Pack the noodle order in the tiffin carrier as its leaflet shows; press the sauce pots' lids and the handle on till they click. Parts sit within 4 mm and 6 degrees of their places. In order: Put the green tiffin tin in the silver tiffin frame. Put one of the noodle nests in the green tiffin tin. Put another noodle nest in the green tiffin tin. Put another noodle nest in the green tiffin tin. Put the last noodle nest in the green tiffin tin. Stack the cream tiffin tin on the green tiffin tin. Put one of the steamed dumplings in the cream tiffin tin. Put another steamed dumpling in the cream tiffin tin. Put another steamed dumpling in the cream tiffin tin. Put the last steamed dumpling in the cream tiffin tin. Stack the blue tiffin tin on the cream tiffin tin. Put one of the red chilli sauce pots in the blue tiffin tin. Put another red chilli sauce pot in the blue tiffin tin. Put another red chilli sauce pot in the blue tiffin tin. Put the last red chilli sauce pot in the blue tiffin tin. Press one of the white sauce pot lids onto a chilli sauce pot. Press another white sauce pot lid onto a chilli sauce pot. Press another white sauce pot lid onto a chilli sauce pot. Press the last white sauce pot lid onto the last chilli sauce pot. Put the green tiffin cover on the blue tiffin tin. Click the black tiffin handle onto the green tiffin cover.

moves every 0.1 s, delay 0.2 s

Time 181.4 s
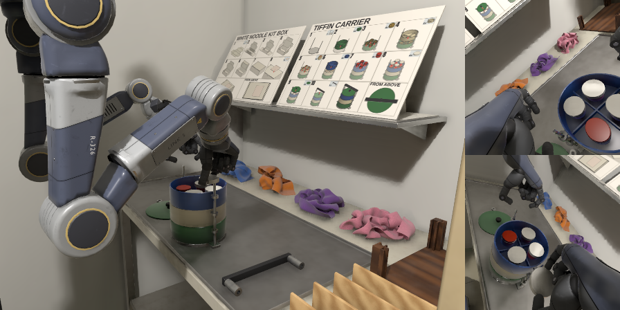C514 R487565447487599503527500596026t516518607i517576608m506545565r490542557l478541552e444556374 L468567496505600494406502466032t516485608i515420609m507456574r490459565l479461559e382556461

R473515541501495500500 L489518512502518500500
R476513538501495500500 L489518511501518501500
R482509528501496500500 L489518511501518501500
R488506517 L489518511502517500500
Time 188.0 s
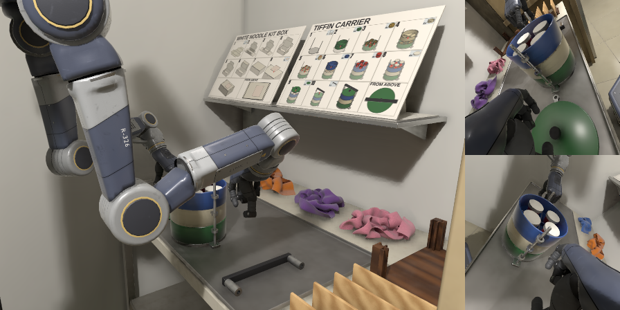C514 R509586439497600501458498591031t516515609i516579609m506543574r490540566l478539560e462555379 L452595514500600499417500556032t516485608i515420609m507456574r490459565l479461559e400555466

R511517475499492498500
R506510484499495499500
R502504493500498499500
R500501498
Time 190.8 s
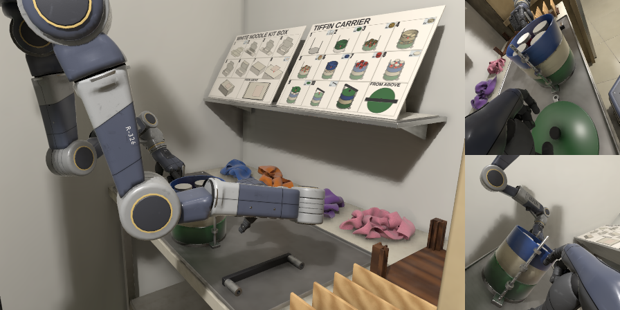C514 R503586452463577553456436563054t515499625i515594625m506543574r490540566l478539560e468553382 L452595514500600500417500556032t516485608i515420609m507456574r490459565l479461559e400555466

R498499500
R498499500
hold
hold
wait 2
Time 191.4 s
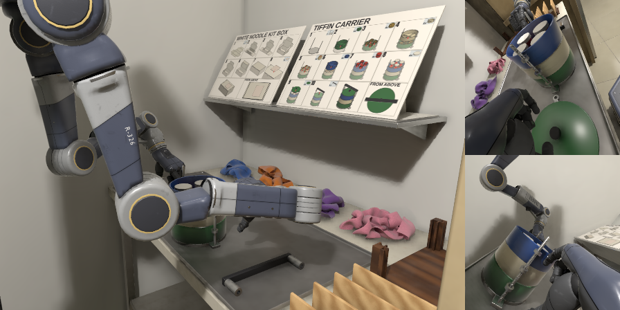C514 R502585453463577553456436563054t515499625i515594625m506543574r490540566l478539560e467553382 L452595514500600500417500556032t516485608i515420609m507456574r490459565l479461559e400555466

hold
R498500500
hold
Ri500502501
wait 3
R498500500i501501499
hold
R498499501
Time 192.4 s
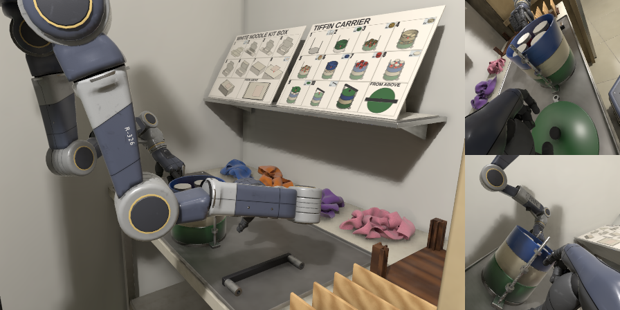C514 R502585453463577553456436563054t515499625i515594626m506543574r490540566l478539560e467553382 L452595514500600500417500556032t516485608i515420609m507456574r490459565l479461559e400555466

hold
Ri500502499
Ri500503499
hold
hold
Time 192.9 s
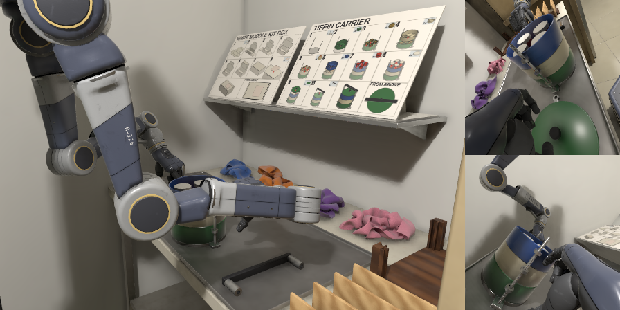C514 R502585453463577553456436563054t515499625i515593625m506543574r490540566l478539560e467553382 L452595514500600500417500556032t516485608i515420609m507456574r490459565l479461559e400555466

Lt500502504i499497505
Ri500504500 Lt501508511i499489512
Lt502517515i499480514
Lt499522510i501482508
Lt500517504i501488502
hold
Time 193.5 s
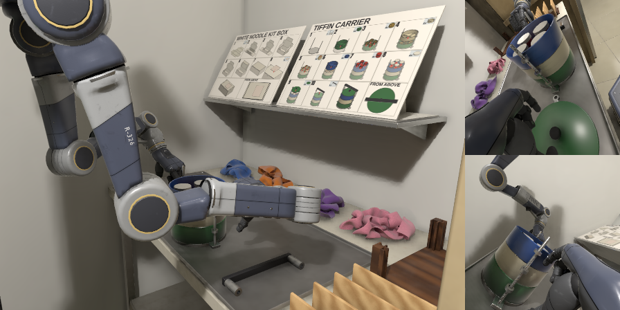C514 R502585453463577553456436563054t515499625i515594626m506543574r490540566l478539560e467553382 L452595514500600500417500556054t517499622i514402624m507456574r490459565l479461559e400555466

Lt499504500
hold
hold
Ri500505499
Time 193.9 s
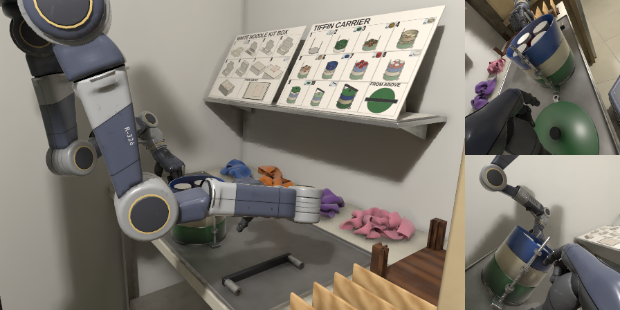C514 R502585453463577553456436563054t515499625i515594626m506543574r490540566l478539560e467553382 L452595514500600500417500556071t517512623i515395624m507456574r490459565l479461559e400555466

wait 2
Ri501505499
hold
R498500500
hold
Lt499495502i500502501
R500500498 Lt499487502i500515502
R503500495499499499500 L499500500t500486501i500517501
R507500488495500496500 L499501499i500513500
